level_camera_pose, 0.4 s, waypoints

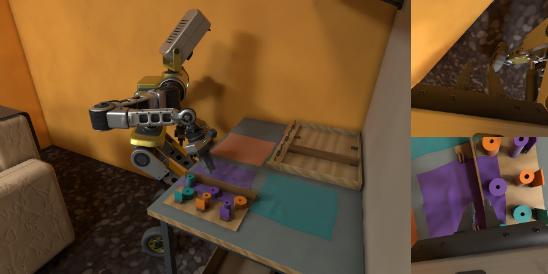R 12 501 766, 37 91 -20, -48 0 -88, 20. L -178 811 1546, -8 99 14, 12 15 -98, 30. Base. Camera 1321, 0 44 90, 100 1 0
R503625442537591480452500412020 L456703637492599514512515402030 B500500500

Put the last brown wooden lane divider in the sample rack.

R501626441537591480452500412020
